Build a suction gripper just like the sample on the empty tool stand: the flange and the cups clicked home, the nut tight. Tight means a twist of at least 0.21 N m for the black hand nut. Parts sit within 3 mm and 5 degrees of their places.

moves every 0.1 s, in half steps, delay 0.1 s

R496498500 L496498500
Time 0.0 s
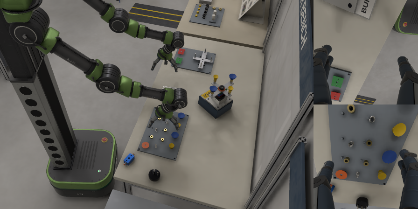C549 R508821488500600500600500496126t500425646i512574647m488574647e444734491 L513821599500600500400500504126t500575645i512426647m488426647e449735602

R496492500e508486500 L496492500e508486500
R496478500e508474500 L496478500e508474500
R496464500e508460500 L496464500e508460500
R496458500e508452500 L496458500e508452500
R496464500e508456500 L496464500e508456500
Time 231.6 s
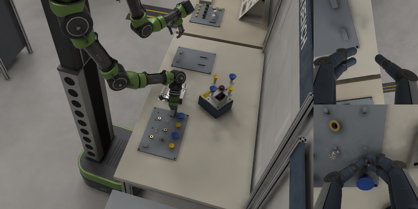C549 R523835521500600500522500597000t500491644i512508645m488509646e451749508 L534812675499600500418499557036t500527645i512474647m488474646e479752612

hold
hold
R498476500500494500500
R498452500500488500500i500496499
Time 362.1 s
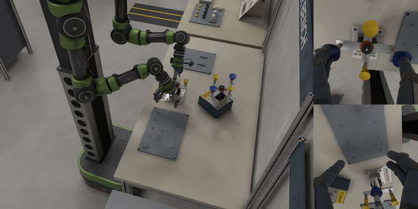C549 R512798510500600501412500547085t500448645i512550646m488550647e415755495 L529802561501600500471501404126t500577645i512426647m488426647e452755602

L496494498t500490503
L496486500
L496482500m500504501
L496482500t500497501i500499500m500500499
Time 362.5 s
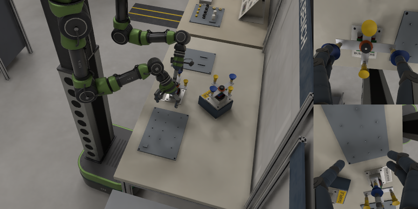C549 R513798510500600501412500547085t500448645i512550646m488550647e415755495 L529800560500600501471501404123t500569648i512429648m488429648e452755602

L496486500t500504499i500498499m500497499
Lt500507498i500497499m500496499
Lt500507497m500497499
Lt500504498
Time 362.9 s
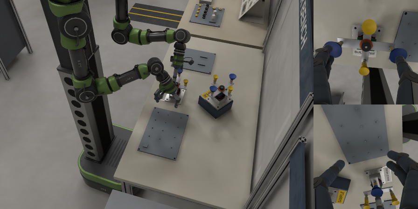C549 R513798510500600500412500547085t500448645i512550646m488550647e415755495 L529798560500600501471501404126t500572647i512427647m488427647e452755602

hold
hold
L503490520498494500500
L511480544498486500500
L524474579498474500500
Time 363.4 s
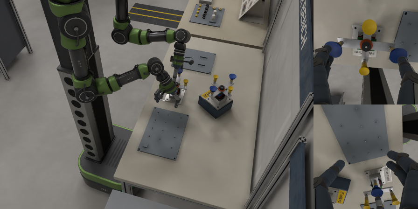C549 R513798510500600500412500547085t500448645i512550646m488550647e415755495 L529798561500600501471501404126t500575646i512426647m488426647e452755602

L531474605500464500500
L537478625500458500500
L538480633500456500500
L540484635500456500500
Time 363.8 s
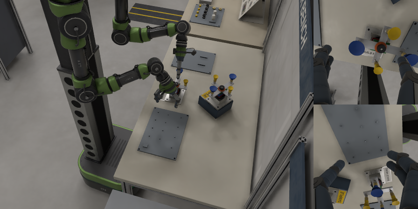C549 R513798510500600501412500547085t500448645i512550646m488550647e415755495 L534794575499600500488500401126t500575645i512426647m488426647e451755600

L538488629502458500500
L533496615502462500500
L525504597502468500500
L518514571502478500500
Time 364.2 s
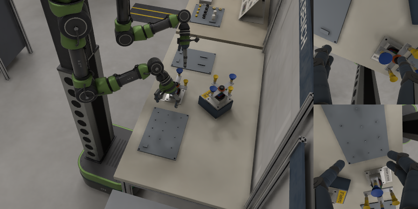C549 R513798510500600501412500547085t500448645i512550646m488550647e415755495 L540792596499600499511499401126t500575645i512426647m488426647e456755598

L511520546502486498500
hold
L500508510
L498502502502498500500
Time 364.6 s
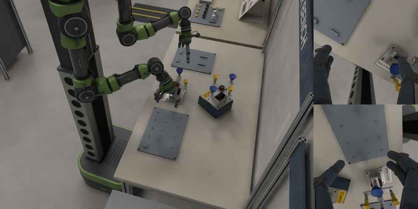C549 R513798510500600500412500547085t500448645i512550646m488550647e415755495 L543795605500600499521499402126t500575645i512426647m488426647e458755598

hold
hold
hold
hold
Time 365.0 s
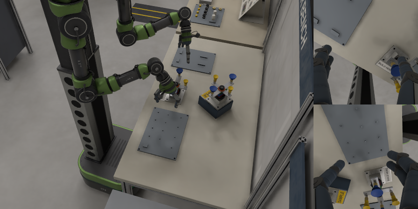C549 R513798510500600500412500547085t500448645i512550646m488550647e415755495 L543795606500600500522500402126t500575645i512426647m488426647e458755598

hold
hold
hold
hold
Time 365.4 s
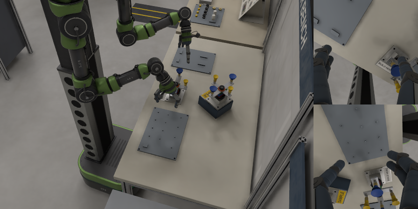C549 R513798510500600500412500547085t500448645i512550646m488550647e415755495 L543795606500600500522500402126t500575645i512426647m488426647e458755598

hold
hold
hold
hold
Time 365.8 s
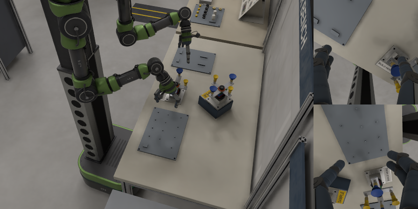C549 R513798510500600500412500547085t500448645i512550646m488550647e415755495 L543795606500600500522500402126t500575645i512426647m488426647e458755598

done
